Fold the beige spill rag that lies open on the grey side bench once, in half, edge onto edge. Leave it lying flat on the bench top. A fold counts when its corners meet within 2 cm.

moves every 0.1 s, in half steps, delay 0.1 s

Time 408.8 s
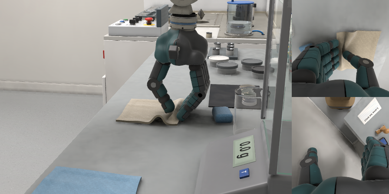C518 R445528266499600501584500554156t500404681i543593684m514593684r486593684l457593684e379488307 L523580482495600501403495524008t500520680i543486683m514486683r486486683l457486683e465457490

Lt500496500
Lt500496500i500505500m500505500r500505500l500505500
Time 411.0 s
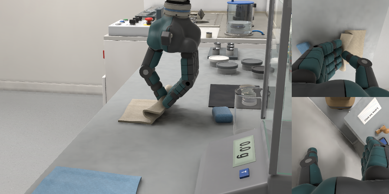C518 R445528266499600501584500554156t500404681i543593684m514593684r486593684l457593684e379489307 L513572484490599503403489523000t500517679i543494683m514494683r486494683l457494683e468440490

L450512511499500498500
L461520509
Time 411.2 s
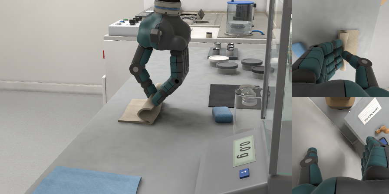C518 R445528266499600501584500554156t500404681i543593684m514593684r486593684l457593684e379489307 L509573485490599503403489523000t500517679i543494683m514494683r486494683l457494683e466439491

L474520506499500498500
L487512503
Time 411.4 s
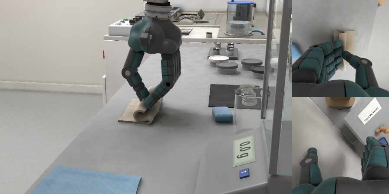C518 R445528266499600501584500554156t500404681i543593684m514593684r486593684l457593684e379488307 L505576486491600502403491524000t500517679i543494683m514494683r486494683l457494683e464441493

L494504501
hold
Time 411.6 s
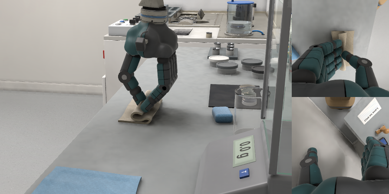C518 R445528266499600501584500554156t500404681i543593684m514593684r486593684l457593684e379488307 L505577486491600502403491524000t500517679i543494683m514494683r486494683l457494683e463443494

hold
L496494501500500498500
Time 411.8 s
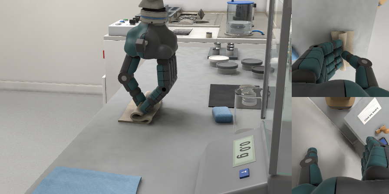C518 R445528266499600501584500554156t500404681i543593684m514593684r486593684l457593684e379488307 L505577486491600502403491524000t500517679i543494683m514494683r486494683l457494683e463443494

hold
hold
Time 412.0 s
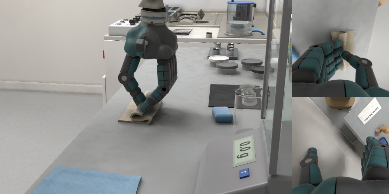C518 R445528266499600501584500554156t500404681i543593684m514593684r486593684l457593684e379488307 L505577486492600502403492524000t500517679i543494683m514494683r486494683l457494683e463442494

L498496500
Lt500477489
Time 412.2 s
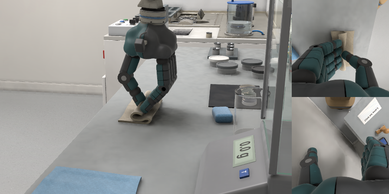C518 R445528266499600501584500554156t500404681i543593684m514593684r486593684l457593684e379488307 L505577486492600502403492524000t500517679i543494683m514494683r486494683l457494683e463442494

L494494501t500488494i500499499m500499499r500499499l500499499
L489494503t500509500i500481501m500481501r500481501l500481501
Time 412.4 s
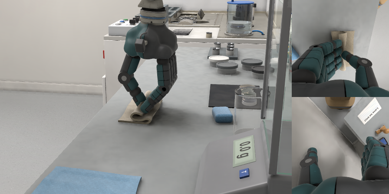C518 R445528266499600501584500554156t500404681i543593684m514593684r486593684l457593684e379488307 L504577486492600502403492524000t500517679i543493683m514493683r486493683l457494683e463442494

L489494503t500524501i500473501m500473501r500473501l500473501
L491494502t500528501i500478500m500476500r500476500l500478500
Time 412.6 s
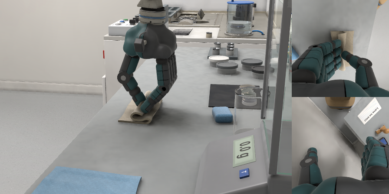C518 R445528266499600501584500554156t500404681i543593684m514593684r486593684l457593684e379488307 L504577486492600502403492524016t500521679i543480684m514480684r486480684l457480684e463442494

L494494501t500521502i500484500m500483500r500483500l500484500
L496494501t500512501i500490500m500490500r500490500l500490500
